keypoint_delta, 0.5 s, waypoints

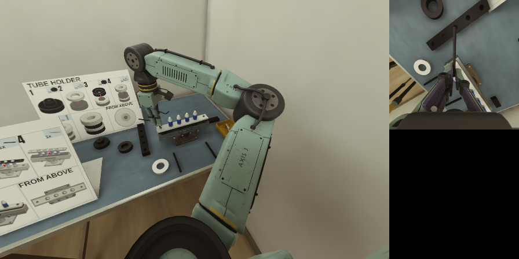R -161 353 433, 0 100 0, 18 0 98, 4. Base. Head -16 43. Camera 494, 0 68 73, 100 0 0

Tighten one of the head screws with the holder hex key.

R501506503494500508507500493 B500500500
